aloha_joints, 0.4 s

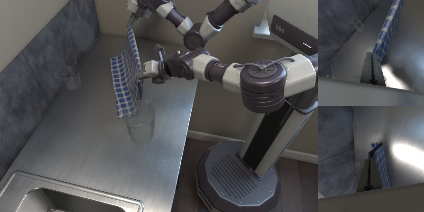R joints 22 21 53 101 36 -105 21, 403 -646 187, 46 -25 -85, -81 28 -51, 2. L joints 79 -9 -107 78 -21 -25 -129, 527 -308 190, 38 -70 -61, -80 9 -59, 2. Torso joints 932. Camera 837 351 869, -33 -55 -76, -85 52 0
[1.376, -0.159, -1.868, 1.353, -0.362, -0.434, -2.246, 0.02, 0.385, 0.360, 0.917, 1.758, 0.630, -1.825, 0.358, 0.02, 0.932]

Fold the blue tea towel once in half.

[1.262, -0.110, -1.968, 1.519, -0.278, -0.590, -2.271, 0.04, 0.262, 0.213, 1.077, 1.859, 0.630, -1.785, 0.217, 0.00, 0.932]
